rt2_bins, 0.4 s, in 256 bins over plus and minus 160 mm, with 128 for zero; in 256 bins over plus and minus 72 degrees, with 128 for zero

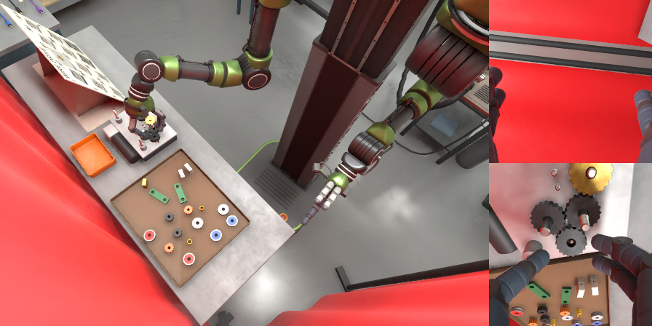R 456 -367 943, 5 23 -97, -98 20 -1, 42, tips 0 -30 145, 12 29 147, -12 29 147. L 359 215 1071, 100 0 7, 7 0 -100, 126, tips 0 75 145, 12 -74 147, -12 -74 147. Base. Camera 694 193 1857, -36 -24 -90, -67 74 7

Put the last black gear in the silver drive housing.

0 129 131 113 128 128 126 172 128 128 128 128 128 128 128 128 128 128 128 128 128 128 128 0 128 128 128 128 128 128 128 128 128 128 128 128
